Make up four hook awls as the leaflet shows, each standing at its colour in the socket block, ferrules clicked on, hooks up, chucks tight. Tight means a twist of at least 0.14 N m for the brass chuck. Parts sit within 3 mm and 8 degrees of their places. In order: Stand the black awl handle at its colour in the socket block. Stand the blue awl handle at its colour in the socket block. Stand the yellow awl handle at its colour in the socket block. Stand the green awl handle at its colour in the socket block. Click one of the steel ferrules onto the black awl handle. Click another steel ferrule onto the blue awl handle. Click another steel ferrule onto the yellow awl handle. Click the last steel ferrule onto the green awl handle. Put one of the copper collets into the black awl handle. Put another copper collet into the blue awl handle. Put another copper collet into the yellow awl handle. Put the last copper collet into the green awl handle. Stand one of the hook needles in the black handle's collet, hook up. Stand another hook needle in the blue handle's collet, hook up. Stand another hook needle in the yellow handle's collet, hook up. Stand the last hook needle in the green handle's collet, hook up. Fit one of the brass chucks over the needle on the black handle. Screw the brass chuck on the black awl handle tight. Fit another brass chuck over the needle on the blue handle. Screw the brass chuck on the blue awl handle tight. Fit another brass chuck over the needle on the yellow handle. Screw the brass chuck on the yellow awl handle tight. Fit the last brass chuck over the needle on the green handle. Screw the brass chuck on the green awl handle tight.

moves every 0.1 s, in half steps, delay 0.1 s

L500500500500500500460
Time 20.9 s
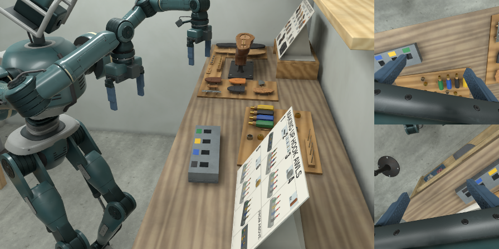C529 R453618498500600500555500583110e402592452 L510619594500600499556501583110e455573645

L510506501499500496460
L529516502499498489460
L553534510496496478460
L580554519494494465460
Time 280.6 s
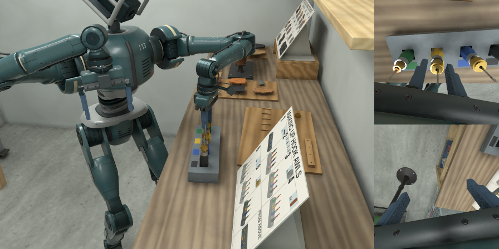C529 R443618477508599488594496535110e368588481 L515661537500600501472501404034e555605601

L500500500500388500500
L500500500500388500500e498488499
L500500500500388500500
L501500498500388500500
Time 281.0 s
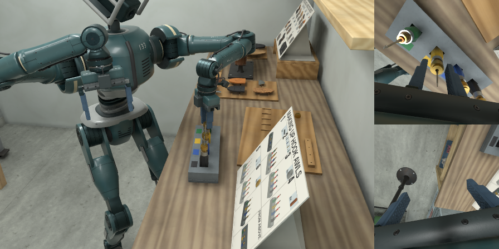C529 R443618477508599488594496535110e368588481 L515661537500600500550501414034e555603601

L501498498500388500500
L500500500500388500500
L499500502500388500500e499490502
L499500502500388500500
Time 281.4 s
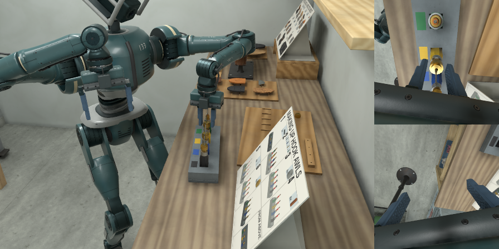C529 R443618477508599488594496535110e368588481 L515661537500600500597500477034e555603601

L500500500500388500500
L498502499500388500500
L498500499500388500500e500494500
L500500500500390500500
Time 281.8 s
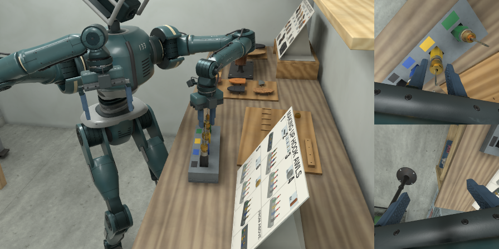C529 R443618477508599488594496535110e368588481 L515661537500600500584500554034e554602601

L500500500500388500500
L501500498500388500500e500494500
L500500500500388500500
L500500500500388500500
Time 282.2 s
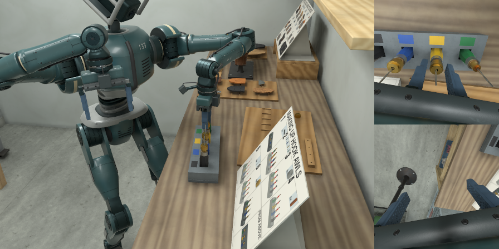C529 R443618477508599488594496535110e368588481 L515661537500600500518500598034e554601600

L502502501500388500500e499492502
L502500501500396500478
L500498500500432500500
hold
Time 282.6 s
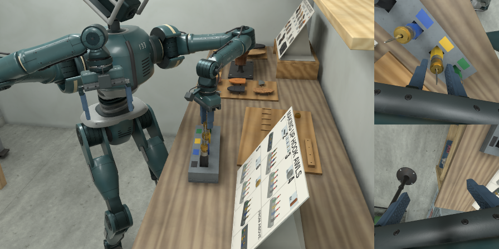C529 R443618477508599488594496535110e368587481 L515661537500600500446500584029e554599601

hold
hold
hold
L500500500498508499500
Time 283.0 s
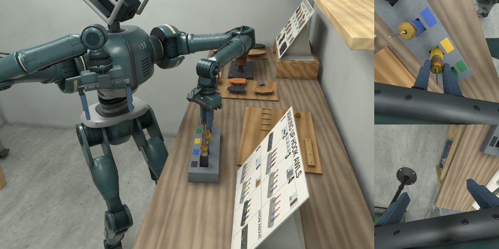C529 R443618477508599488594496535110e368588481 L515661537500600500442500581023e554599601

L500500500498546499500
L500500500500586500500
L500500500500608500500e499502498
L500500500500612500500
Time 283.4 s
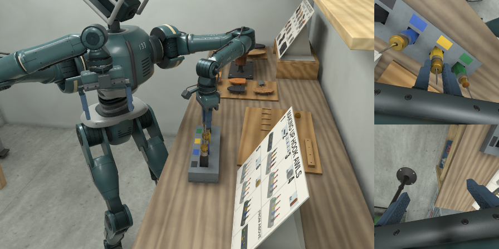C529 R443618477508599488594496535110e368587481 L515661537500600499480501598022e554600601

L500500500500614500500
L500500500500616500500
L500500500500614500500e500502500
L499500502500612500500
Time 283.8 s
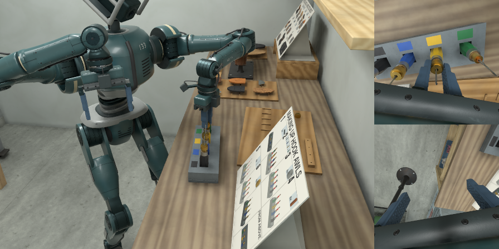C529 R443618477508599488594496535110e368588481 L515661537500600499558501581022e554602601

L500500500500614500500
L500500500500614500500e500500500
L500500500500614500500
L500500500501614498500
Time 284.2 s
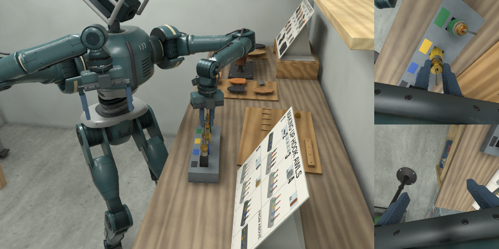C529 R443618477508599488594496535110e368588481 L515661537499600499599501513022e555602601

L499500502501614498500
L499502502500614500500
L502502501500614500500e500502500
L502500501500614500500
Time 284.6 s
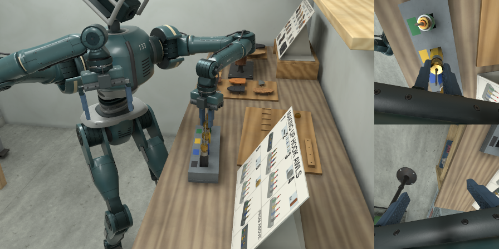C529 R443618477508599488594496535110e368588481 L515661537499600500577500436022e555604601

L500500500500614500500
L500500500500614500500
L500500500501614498500e499502496
L500500500500614500500
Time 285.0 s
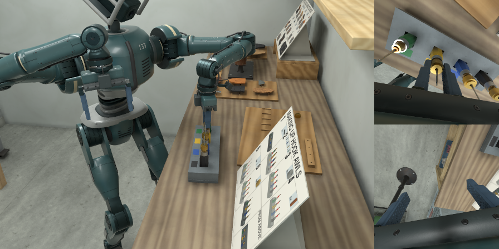C529 R443618477508599488594496535110e368588481 L515661537499600500505500400022e555605601

L499498502500614500500e500500500
L499498502500614500500
L499498502500614500500
L499500502500614500500e499498502
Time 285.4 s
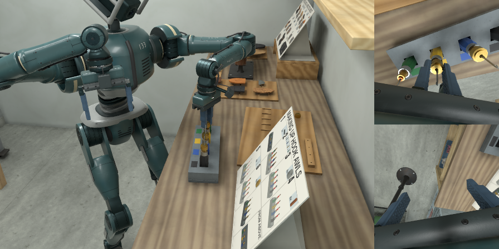C529 R443618477508599488594496535110e368587481 L515661537500600500431500428022e555605601

L500500500500614500500
L498500499502614501500
L500500500502614501500
L500500500500606500500e500500500
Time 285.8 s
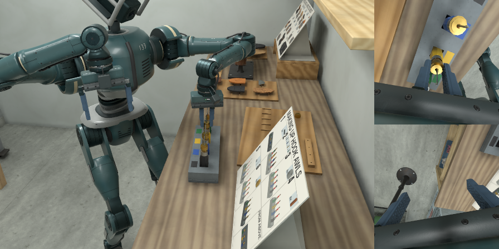C529 R443618477508599488594496535110e368588481 L515661537501600500400501502022e555606601

L500500500500568500500
L500500500500526500500
hold
hold
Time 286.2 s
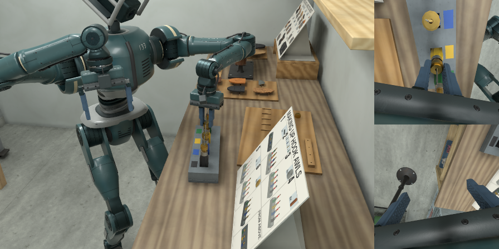C529 R443618477508599488594496535110e368588481 L515662537501600500409501541022e555606601

L500500500500500500514
L500500500500500500512
hold
hold
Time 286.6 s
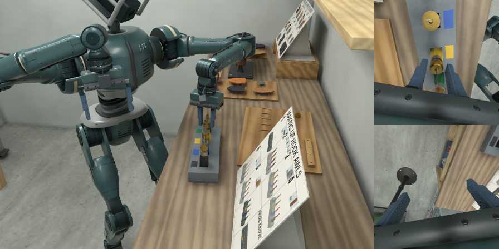C529 R443618477508599488594496535110e368588481 L515661537501600500409501541034e555606601

L500500500500492500500
L498500499500454500500
L499502498500412500500
L501502498500390500500
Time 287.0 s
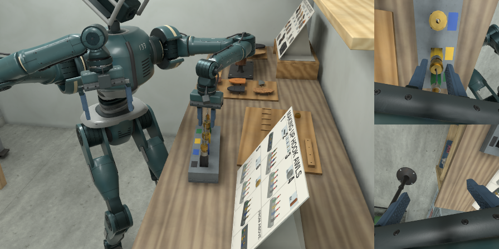C529 R443618477508599488594496535110e368588481 L515662537501600500402501521034e555606600

L502500499500384500500e500494500
L502498501500384500500
L500498500500384500500
L499500502500384500500e499492502
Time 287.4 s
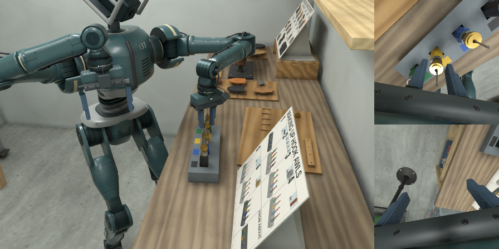C529 R443618477508599488594496535110e368587481 L515661536500600500419501442034e555605600

L499500502500384500500
L499500502500384500500
L500500500500384500500
L500500500500384500500e500494500
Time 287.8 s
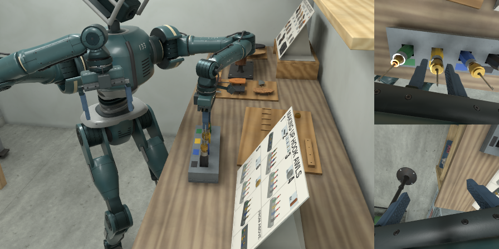C529 R443618477508599488594496535110e368588481 L515662537500600501489501401034e555605601

L500498500500384500500
L498498499500384500500
L498502499500384500500e499496498
L500500500500384500500
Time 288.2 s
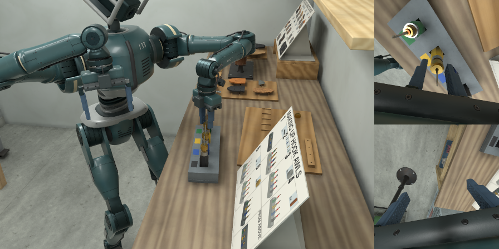C529 R443618477508599488594496535110e368587481 L515661537499600500567501425034e555604601

L502500501500384500500
L502500501500384500500e498490499
L500502500500384500500
L499500498500384500500
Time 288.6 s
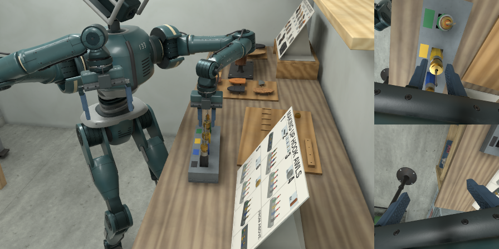C529 R443618477508599488594496535110e368588481 L515662537500600500600500500034e555603601

L500500500500392500478
L500500500500432500500
L500500500499474502500
hold
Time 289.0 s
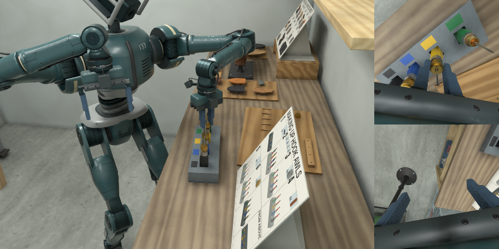C529 R443618477508599488594496535110e368588481 L515662537500600500582500558024e554602600

L500500500500506500500
L500500500500540500500e499496498
L500500500500578500500
L500500500500598500500
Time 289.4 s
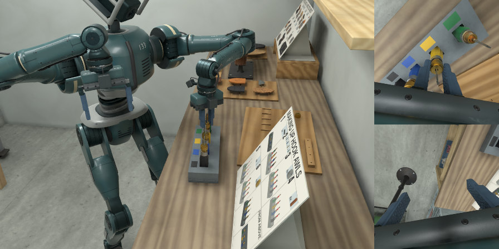C529 R443618477508599488594496535110e368588481 L515661537500600500591500542023e554602600

L500500500500602500500
L500500500500602500500e500502500
L498500499500602500500
L498500499500602500500
